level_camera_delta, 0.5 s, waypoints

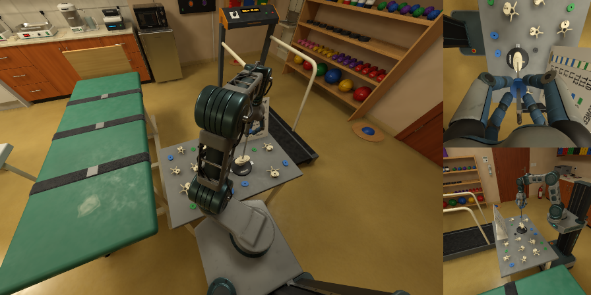R 131 510 512, 0 100 0, 39 0 92, 34, tips 0 -24 158, 28 0 158, 0 30 157, -25 0 157. Base. Head -22 52. Camera 858, 0 78 62, 100 0 0

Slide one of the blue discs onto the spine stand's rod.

R500513500500500500485t501511496i479501491m504480491r515501494 B500500500
